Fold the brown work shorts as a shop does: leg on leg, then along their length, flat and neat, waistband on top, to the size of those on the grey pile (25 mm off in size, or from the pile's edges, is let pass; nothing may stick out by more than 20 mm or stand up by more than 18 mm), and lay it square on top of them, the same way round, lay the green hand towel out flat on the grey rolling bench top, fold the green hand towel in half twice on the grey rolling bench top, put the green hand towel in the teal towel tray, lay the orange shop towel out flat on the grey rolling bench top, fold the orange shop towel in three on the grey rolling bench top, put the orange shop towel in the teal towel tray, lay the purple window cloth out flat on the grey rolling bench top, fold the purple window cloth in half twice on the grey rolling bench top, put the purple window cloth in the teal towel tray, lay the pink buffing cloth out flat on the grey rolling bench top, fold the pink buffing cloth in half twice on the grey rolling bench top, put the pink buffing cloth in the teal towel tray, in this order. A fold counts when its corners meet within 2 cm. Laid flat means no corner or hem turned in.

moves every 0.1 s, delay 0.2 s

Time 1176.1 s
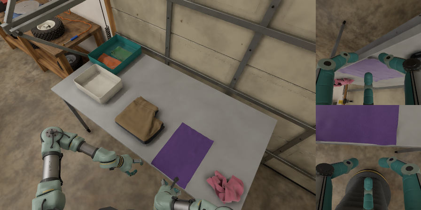C557 R517767287516591538547527416045t500470646i526515646m474515646e556667245 L470767319550586512439526575045t500530646i526485646m474485647e374698330

hold
hold
hold
R500498499501502500500 L501497498502502501500
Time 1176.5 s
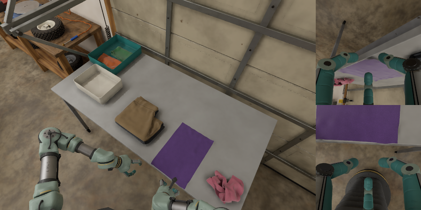C557 R516767287516591538547527416045t500470646i526515646m474515646e556667245 L469767319550586512439526575045t500530646i526485646m474485647e374699330

R501497499502504501500 L503497498504505502500
R504496499502508502500 L507495498507509504500
R507495499503510504500 L509494499508512506500
R508494500503513504500 L512493499510515507500
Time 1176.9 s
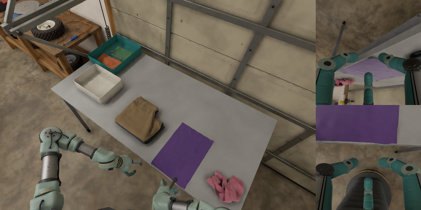C557 R517767288516591539544529415045t500470646i526515646m474515646e557668245 L470767319549586512441522578045t500530646i526485646m474485647e377698331

R508493500504514504500 L512493499511516508500
R508492500504515504500 L512493497512517508500
R507491500505515505500 L512493496512517508500e532483507
R508492499505515505500 L512492496513518508500
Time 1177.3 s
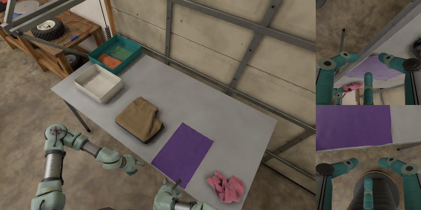C557 R520765288518590540528534410045t500470646i526515646m474515646e560669242 L474765320544589515455507589045t500530646i526485646m474485647e386693334

R509492499504515504500 L513492497513517508500
R509493499504514504500 L513493498513517508500
R509493500504514504500 L513493498512517508500
R508493499505515504500e506503493 L513492497512517509500e532479500
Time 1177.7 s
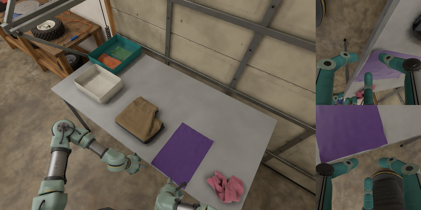C557 R522763288520589541511539409045t500470646i526515646m474515646e562670240 L478763319539590519474491596045t500530646i526485646m474485647e394688335

R508494499504515504500 L513493497512517509500
R508494499504515504500 L513492497512517508500
R509493500504515505500 L512491498512517508500
R508492500505515505500 L512491498512518508500
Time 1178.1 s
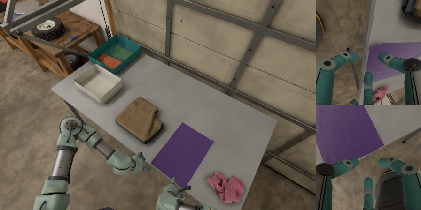C557 R526761289523588541490544411045t500470646i526515646m474515646e565671237 L483761319533591525500473596045t500530646i526485646m474485647e408680335

R508492500505515504500 L511493498512518508500e530480493
R508492500504514504500 L511493498512517508500
R507493501504514504500 L512493497512517508500
R507494501504513504500 L511494497512516507500
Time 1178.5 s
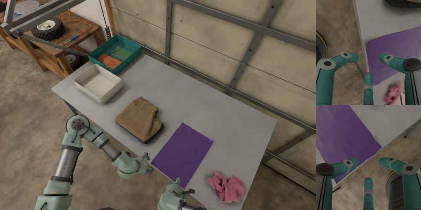C557 R529758289526587541470548417045t500470646i526515646m474515646e567672234 L487758319531590532524460589045t500530646i526485646m474485647e418672333

R506494500504513504500e503501497 L510494497511514507500
R505494499503510503500 L507495498508511505500
R504494499502508502500 L506496498506509504500
hold
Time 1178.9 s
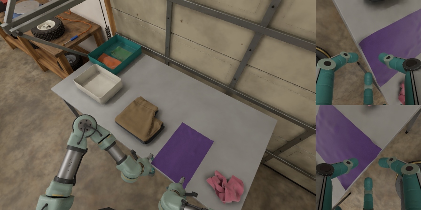C557 R532756290528587541454550426045t500470646i526515646m474515646e568672233 L491756318529588539544452576045t500530646i526485646m474485647e427667330

hold
hold
hold
hold
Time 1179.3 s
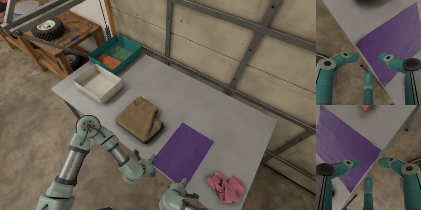C557 R533756290529587541450550429045t500470646i526515646m474515646e568672233 L493756318529587540550450571045t500530646i526485646m474485647e429666330

R499499500
R498499500
hold
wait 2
Lt500507501i497501501m503501501
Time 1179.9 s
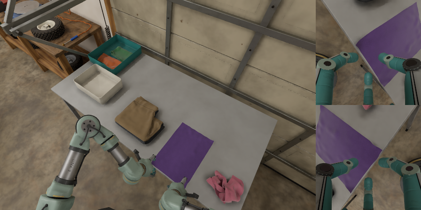C557 R532756290529587541450550429045t500470646i526515646m474515646e568672233 L493756318529587540550450571045t500530646i526485646m474485647e429666330

Lt500508502
Lt500508501
Lt500509501i498502501m502502501
Lt500509501i498502501m502502501
Lt500509501i498502501m502502501
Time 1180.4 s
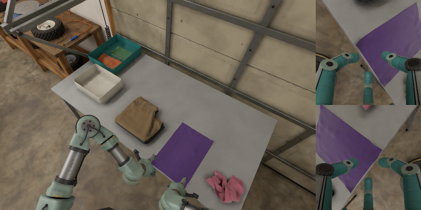C557 R532756290529587541450550429045t500470646i526515646m474515646e568673233 L493756318529587540550450571047t500538648i524486647m476486648e429666330

Lt500509500i497502500m504502500
Lt500509500i496502500m504502500
Lt500509499i496502499m505502499
Lt500509499i496502499m505503499
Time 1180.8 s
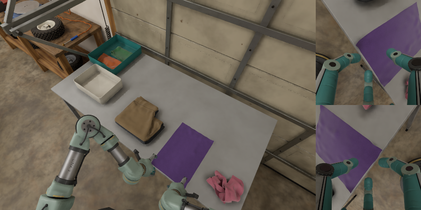C557 R532756290529587541450550429045t500470646i526515646m474515646e568673233 L493756318529587540550450571050t500550649i521488648m479488648e429666330

Lt500509499i496502499m505503499
Lt500507499i496502499
Lt500505500i496502499m503502499
Rt500493501i497499501m503499501 Lt500504500
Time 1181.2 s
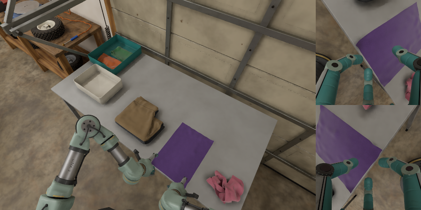C557 R532756290529587541450550429045t500470646i526515646m474515646e568673233 L493756318529587540550450571050t500561648i517490647m485491648e429666330

Rt500492502
Rt500492501 Lt500503500
Rt500491501i498498501m502498501 Lt500503500
Rt500491501i498498501m502498501 Lt500503500
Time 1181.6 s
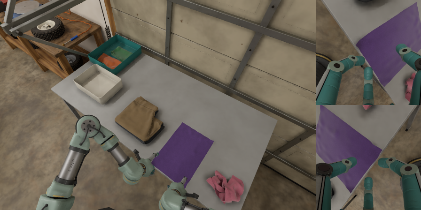C557 R532756290529587541450550429046t500465647i525515647m475515647e568673233 L493756318529587540550450571049t500566648i514492647m487492647e429666330

Rt500491501i498498501m502498501 Lt500503500
Rt500491500i497498500m503498500 Lt500503500
Rt500491500i496498500m504498500 Lt500503500
Rt500491500i496498500m504498500 Lt500503500
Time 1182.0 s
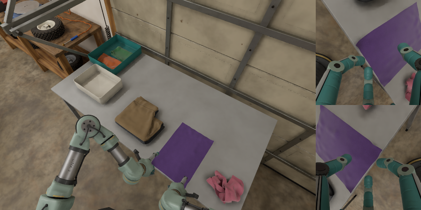C557 R532756290529587541450550429050t500453649i522513648m478512648e568673233 L493756318529587540550450571052t500570648i514492647m487492647e429666330

Rt500491499i496498499m504498499 Lt500503500
Rt500491499i496498499m504498499 Lt500503499
Rt500492499i495497499m505497499 Lt500504499
Rm504498499
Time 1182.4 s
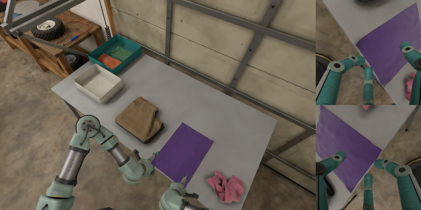C557 R532756290529587541450550429050t500442648i518510648m482510648e568673233 L493756318529587540550450571054t500574648i514492647m487492647e429666330

Rt500496500
Rt500497500 Lt500502500
R499503499t500497500e501506499 L500503499t500502500e501504499
R499510499t500497500e501513499 L500510499t500502500e501512499
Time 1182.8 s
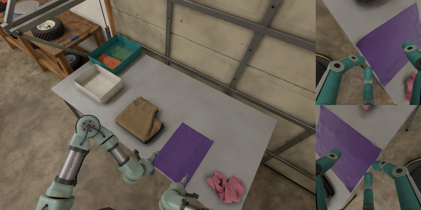C557 R532756290529587541450550429049t500434648i514508647m486508647e568673233 L493756318529587540550450571057t500578647i514492647m487492647e429666330

R500520499t500497500e501522499 L499519499t500503499e501521500
R500526499t500497500e501528500 L499526499t500503499e501528501
R500529499t500497500e501530501 L499528499t500503499e501531501
R499526499t500497500e500528500 L499527499e501529501
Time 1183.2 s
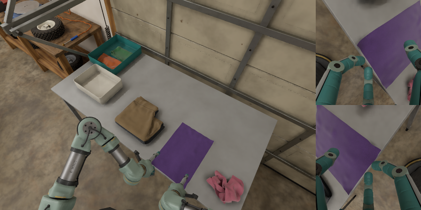C557 R532762290529587541450550429051t500430648i514508647m486508647e568679233 L493762318529587540550450571059t500581646i514492647m487492647e429672330

R499523499t500497500e500526500 L500524499e500527500
R499522499t500497500e501526499 L499523499e500526500
R499524499t500497500e501527500 L499524499e500527500
R500523500t500496499e501526499 L499523499e500526500
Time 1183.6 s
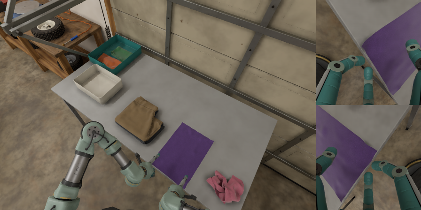C557 R532772290529587540450550429054t500426648i514508647m486508647e568689233 L493773318529587540550450571060t500583646i514492647m487492647e429682330

R500522500t500496499e500525499 L500522500e500525500
R500517499t500496499e500521498 L500517500e498521499
R499510499 L500509499
Rt500498500
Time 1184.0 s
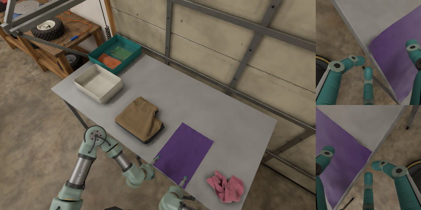C557 R532780290529587541450550429057t500422647i514508647m486508647e568696233 L493780318529587540550450571060t500583646i514492647m487492647e429689330

Rt500498500
Rt500497499
hold
R500500499
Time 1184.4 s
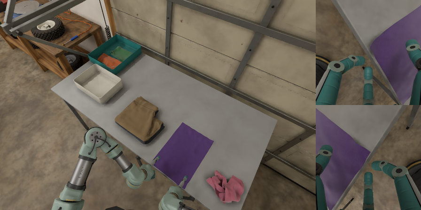C557 R532781290529587541450550429059t500419646i514508647m486508647e568698233 L493782318529587540550450571060t500583646i514492647m487492647e429691330

hold
R500501499 L499502499
R500505500 L499505500
R500510500 L499510500
R500515499 L501514501501500500500
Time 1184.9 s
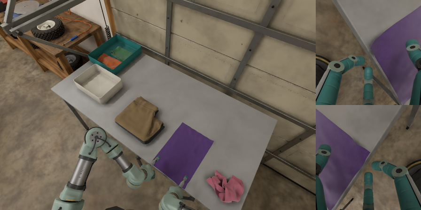C557 R532782290529587541450550429060t500417645i514508647m486508647e568699233 L493783318529587540550450571060t500583646i514492647m487492647e429692330

R500517499 L501517501
R500518499 L501519500
R500515500501500501500 L500516500
R500512500 L500512500
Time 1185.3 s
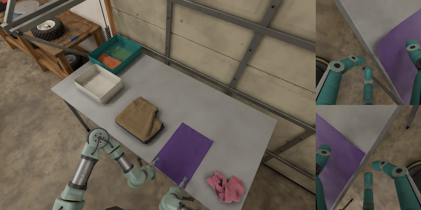C557 R533788290529587540450550429060t500417645i514508647m486508647e568704234 L493789319529587541550450571060t500583646i514492647m487492647e431697331

R500507500 L500506500
hold
R499500499 L499500499
hold
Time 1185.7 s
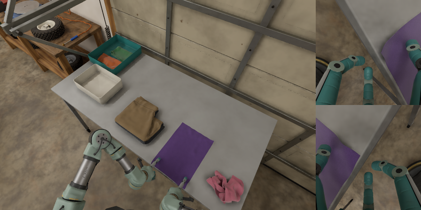C557 R533792290528587541450550429060t500417645i514508647m486508647e569707234 L493792319529587541550450571060t500583646i514492647m487492647e432700331

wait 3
R500500499
L500500499
hold
R499500499
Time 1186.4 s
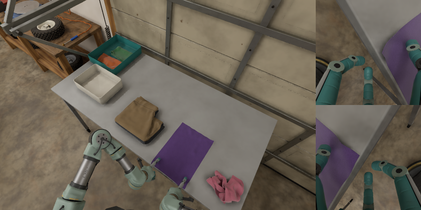C557 R533792290528587541450550429060t500417645i514508647m486508647e569708234 L493792319529587541550450571060t500583646i514492647m487492647e432700331

L499500499
R498500498 L498500498
R497500496 L496500496
R495500494 L495500494
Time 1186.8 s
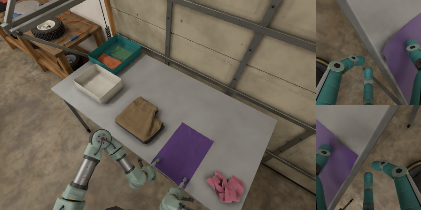C557 R533793290528587541450550429060t500417645i514508647m486508647e569708234 L493793319529587541550450571060t500583646i514492647m487492647e432701331

R495500493 L495500493
R495499493 L495500493
R495500493 L495500493
R495500493 L495500493
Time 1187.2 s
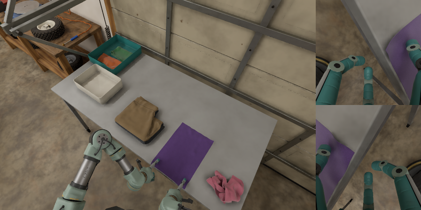C557 R531793288528587541450550429060t500417645i514508647m486508647e568708235 L492793317529586541550450571060t500583645i514492647m487492647e432701331

R495500493 L495500494
R495500493 L495500494
R495500493 L495500493
R496500495 L496500494
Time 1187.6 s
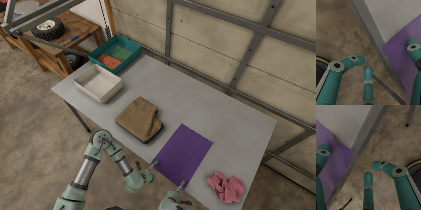C557 R530793286528587541450550429061t500417645i514508647m486508647e568709235 L490793315529586541550450570061t500584645i514492647m487492647e433702331

hold
hold
hold
hold
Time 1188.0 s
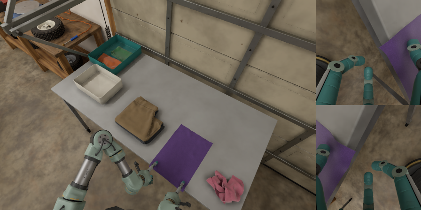C557 R529794285528587541450550430061t500416645i514508647m486508647e568709235 L489794314529586541550450570061t500584645i514492647m487492647e433702331

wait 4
R499499498 L498499497
R498499497 L497499496
R497500496 L496500495
R497500495 L496500495
R497499495 L496499494
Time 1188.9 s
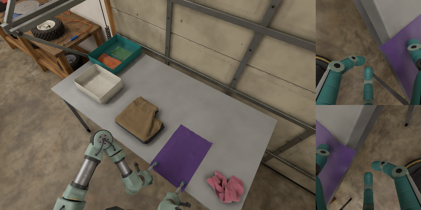C557 R528794284528587541450550430061t500416645i514508647m486508647e568709236 L489794313529586541550450570061t500585645i514492647m487492647e433702331

R497499496 L497499495
hold
L499499498
hold
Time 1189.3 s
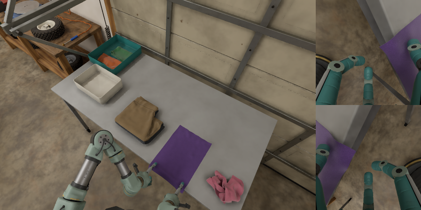C557 R528794283528587541450550430061t500416645i514508647m486508647e568709236 L488794311529586541550450571062t500585645i514492647m487492647e434702331

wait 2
R500497499 L500497499500500501500
R500494500 L501494499
R502491501 L503490500
R503489503499500499500 L504488503
R506491507 L507489508
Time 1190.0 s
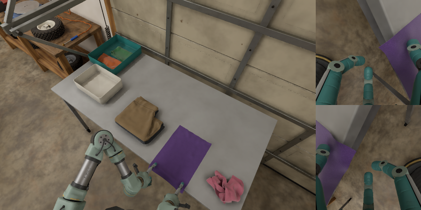C557 R528793283528587541450550429061t500417645i514508647m486508647e568709236 L488793311529587541550450570061t500584645i514492647m487492647e434702331

R507495511 L509493512
R510499514 L510497515
R510500515 L509499515
R511499514 L509499515
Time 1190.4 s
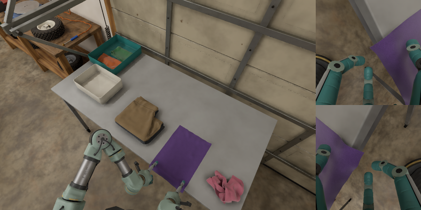C557 R530790286529587540450550429060t500417645i514508647m486508647e568707235 L490790314528587541550450571060t500583645i514492647m487492647e432699331

R509498513 L509497514e498498500
R507493508 L506493509
R503488504 L502489504500500500500
R501484501 L500486500
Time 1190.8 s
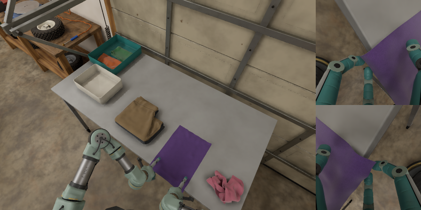C557 R534791291529587540450549429060t500417645i514508647m487508647e569707234 L494790320528587541550450571060t500583645i514492647m487492647e431698331

R500484500 L499485499
R500485500e500489498 L500486499
R500486500 L499487500
R500489500 L499488501
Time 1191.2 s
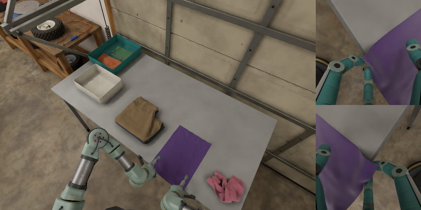C557 R534786292529587540450550429060t500417645i514508647m487508647e569704233 L494786321528587541550450571060t500583645i514492647m487492647e430696331

R499492500 L498491500
L499494500
R499497499
hold
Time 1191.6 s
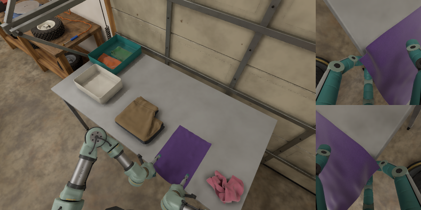C557 R535782293529587540450550429060t500417645i514508647m487508647e569700232 L494782321528587541550450571060t500583645i514492647m487492647e428693330

hold
Lt500496501
Lt500490503
Lt500490503
Lt500489503
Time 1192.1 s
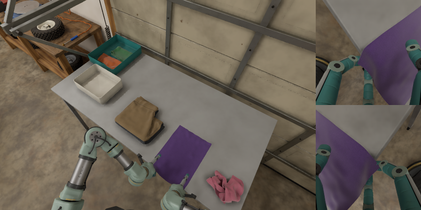C557 R535782293529587540450550429060t500417645i514508647m487508647e569700232 L494781321528587541550450571058t500579646i514492647m487492647e428692330

Lt500489502
Lt500489502
Lt500489502
Lt500489501
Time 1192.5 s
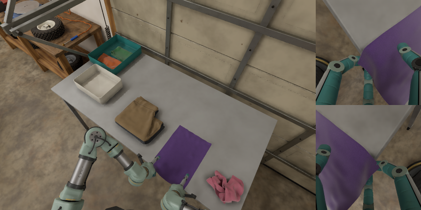C557 R535782293529587540450550429060t500417645i514508647m487508647e569700232 L494781321528587541550450571048t500565650i514492647m487492647e428692330

Lt500489501
Lt500489500
Lt500490500
Lt500491500
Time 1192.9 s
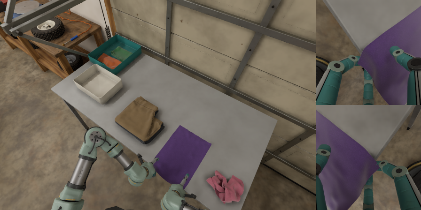C557 R535782293529587540450550429060t500417645i514508647m487508647e569700232 L494781321528587541550450571039t500551651i514492647m487492647e428692330

Lt500492500
Rt500504501 Lt500493500
Rt500510503 Lt500493500
Rt500510503 Lt500494500
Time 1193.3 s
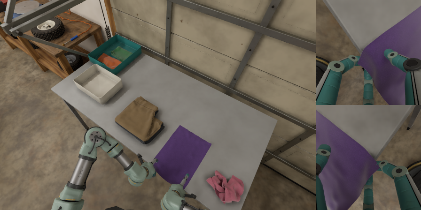C557 R535782293529587540450550429060t500418646i514508647m487508647e569700232 L494781321528587541550450571032t500541651i514492647m487492647e428692330

Rt500511503 Lt500494500
Rt500511502 Lt500494500
Rt500511502 Lt500494500
Rt500511502 Lt500493499
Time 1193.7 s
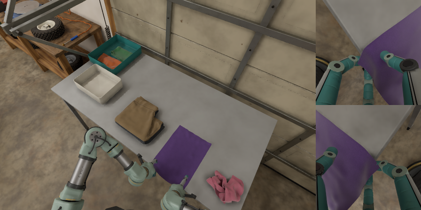C557 R535782293529587540450550429051t500432649i514508647m487508647e569700232 L494781321528587541550450571027t500533651i514492647m487492647e428692330

Rt500511501 Lt500493499
Rt500511501 Lt500493499
Rt500511500 Lt500494499
Rt500510500 Lt500494499
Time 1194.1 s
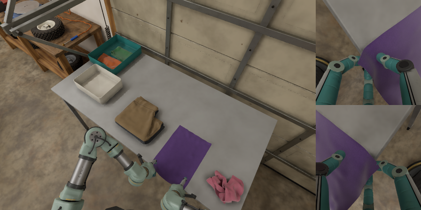C557 R535782293529587540450550429041t500446651i514508647m487508647e569700232 L494781321528587541550450571021t500525650i514492647m487492647e428692330

Rt500509500 Lt500494499
Rt500508500 Lt500494499
Rt500507500 Lt500494499
Rt500520496i495497500m504498500 Lt500491498i496502500m504502500
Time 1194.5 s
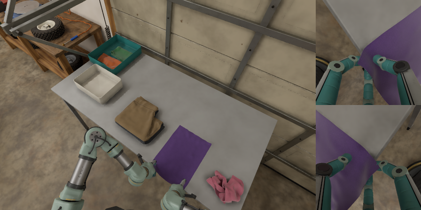C557 R535782293529587540450550429034t500457651i514508647m487508647e569700232 L494781321528587541550450571016t500517649i514492647m487492647e428692330

Rt500521496m504497500 Lt500490498m505503500
Rt500518496i494497499m504497500 Lt500492499i496503500
Rt500510498i494497499m505497500 Lt500494499i496503500m505503500
Rt500507499i495497500m505497500 Lt500493499i495503500m506504499
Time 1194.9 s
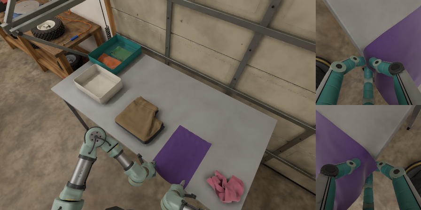C557 R535782293529587540450550429016t500477648i510506647m489506647e569700232 L494781321528587541550450571006t500509647i511493647m490494647e428692330

Rt500506500i496497500m505497500 Lt500497498i495504499
Rt500505500i495497500m506497500 Lt500497498i493505499m503503498
Rt500505500i494497499m507497499
Rt500506500 Li493505498
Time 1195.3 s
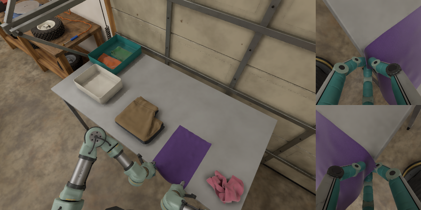C557 R535782293529587540450550429003t500486647i506503648m493503648e569700232 L494781321528587541550450571004t500509648i508494648m491493649e428692330

Rt500507499 Lt500494497i495504497m505504497
Rt500504498i493497496m507497496 Lt500491496i491506494m510506495
Rt500508496i488493493m512493493 Lt500487494i487508491m514509492
Rt500511494i484491490m517490490 Lt500486493i486509490m515510491
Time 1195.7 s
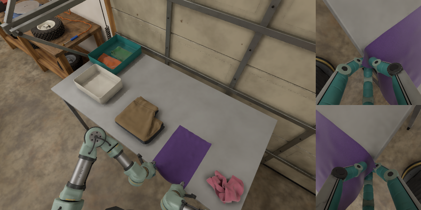C557 R534782293529587540450550429002t500488648i506504649m494504649e569700232 L494781321528587541550450571003t500509648i507495649m491494648e428692330

Rt500512494i483490489m517490489 Lt500487493i487510491
hold
Ri484490490
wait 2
R502495501500500501500 L501495501
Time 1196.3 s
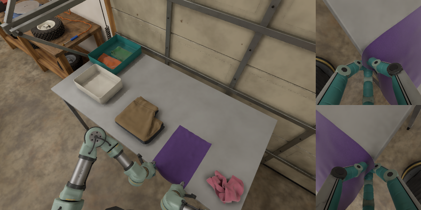C557 R535782293529587540450550429000t500488648i504503649m495503649e569700232 L494781321528587541550450571001t500508648i501494646m491494648e428692330

R504490503 L504490503499500501500
R507483507499500501500 L507484508498500501500
R509478511498500501500 L509480511498500501500
R511474515497500502500 L510477514497500502500
R513472518497500503500 L511475515497500502500
